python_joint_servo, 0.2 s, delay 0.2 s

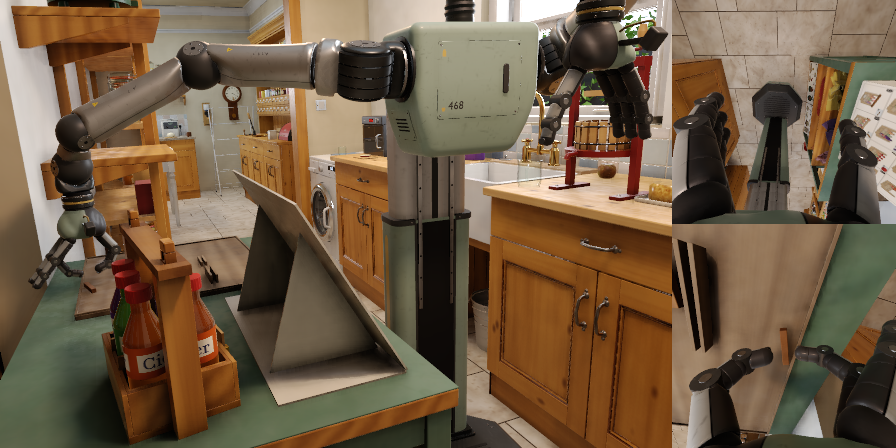R joints 71 118 -119 56 -53 32 102, -55 -833 900, 1 0 -100, 41 -91 1, 22, tips 0 -21 129, 23 102 129, 0 19 130, -23 101 131. L joints 128 3 -105 90 -77 37 -94, 484 -42 1175, 0 0 -100, 0 -100 0, 126, tips 0 76 145, 23 -74 147, 0 -74 147, -23 -74 147. Torso joints 780. Base. Camera 1075 -607 1227, -93 27 -23, 29 96 -5
right.servo_j([1.243, 2.063, -2.076, 0.978, -0.930, 0.551, 1.778])
right.gripper.move(0.022)
right.move_thumb(0.000, -0.021, 0.129)
right.move_index(0.023, 0.102, 0.129)
right.move_middle(0.000, 0.019, 0.130)
right.move_ring(-0.023, 0.101, 0.131)
left.servo_j([2.226, 0.060, -1.839, 1.570, -1.347, 0.654, -1.646])
left.gripper.move(0.126)
left.move_thumb(0.000, 0.076, 0.145)
left.move_index(0.023, -0.074, 0.147)
left.move_middle(0.000, -0.074, 0.147)
left.move_ring(-0.023, -0.074, 0.147)
torso.move(0.780)
base.move(0.000, 0.000, 0.000)

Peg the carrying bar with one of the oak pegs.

right.servo_j([1.298, 2.037, -2.153, 0.944, -0.900, 0.558, 1.789])
right.move_thumb(0.000, -0.021, 0.128)
right.move_index(0.023, 0.103, 0.130)
right.move_ring(-0.023, 0.102, 0.130)
